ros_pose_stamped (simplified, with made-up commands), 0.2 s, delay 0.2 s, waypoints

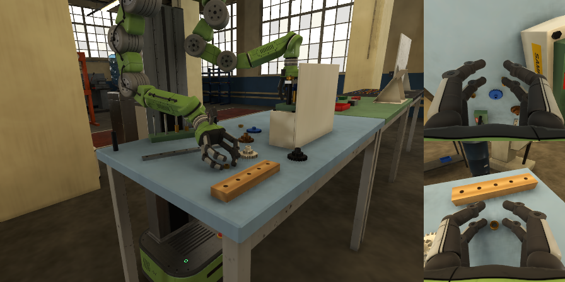R 499 -217 888, 85 -22 -48, -26 -97 0, 29, tips 18 -23 147, 18 23 147, -18 22 146, -18 -22 146. L 364 397 1005, 0 0 -100, 92 -38 0, 30, tips 18 23 147, 18 -23 147, -18 -23 147, -18 23 147. Base. Camera 903 -686 1118, -68 68 -27, 71 70 -3
right_pose: {position: {x: 0.4991, y: -0.2174, z: 0.8883}, orientation: {x: 0.852, y: -0.113, z: 0.506, w: 0.065}}
right_gripper: {position: 0.0293}
right_thumb: {thumb_x: 0.0184, thumb_y: -0.0227, thumb_z: 0.1466}
right_index: {index_x: 0.0184, index_y: 0.0226, index_z: 0.1468}
right_middle: {middle_x: -0.0184, middle_y: 0.0222, middle_z: 0.1459}
right_ring: {ring_x: -0.0184, ring_y: -0.0223, ring_z: 0.1464}
left_pose: {position: {x: 0.3644, y: 0.3966, z: 1.0053}, orientation: {x: -0.832, y: -0.555, z: 0.000, w: 0.001}}
left_gripper: {position: 0.0302}
left_thumb: {thumb_x: 0.0185, thumb_y: 0.0228, thumb_z: 0.1467}
left_index: {index_x: 0.0184, index_y: -0.0234, index_z: 0.1471}
left_middle: {middle_x: -0.0184, middle_y: -0.0233, middle_z: 0.1469}
left_ring: {ring_x: -0.0184, ring_y: 0.0227, ring_z: 0.1469}
base: {forward: 0.0000, left: 0.0000, turn_left: 0.000}

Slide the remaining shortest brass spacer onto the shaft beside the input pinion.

right_pose: {position: {x: 0.5005, y: -0.2188, z: 0.9023}, orientation: {x: 0.883, y: -0.148, z: 0.440, w: 0.069}}
right_thumb: {thumb_x: 0.0184, thumb_y: -0.0225, thumb_z: 0.1465}
right_index: {index_x: 0.0184, index_y: 0.0225, index_z: 0.1468}
right_middle: {middle_x: -0.0184, middle_y: 0.0233, middle_z: 0.1462}
right_ring: {ring_x: -0.0184, ring_y: -0.0224, ring_z: 0.1465}
left_pose: {position: {x: 0.3650, y: 0.3968, z: 1.0049}, orientation: {x: -0.832, y: -0.555, z: 0.001, w: 0.001}}
left_gripper: {position: 0.0298}
left_thumb: {thumb_x: 0.0185, thumb_y: 0.0222, thumb_z: 0.1467}
left_index: {index_x: 0.0184, index_y: -0.0235, index_z: 0.1470}
left_middle: {middle_x: -0.0184, middle_y: -0.0234, middle_z: 0.1469}
left_ring: {ring_x: -0.0184, ring_y: 0.0221, ring_z: 0.1468}
base: {forward: 0.0003, left: 0.0000, turn_left: 0.000}
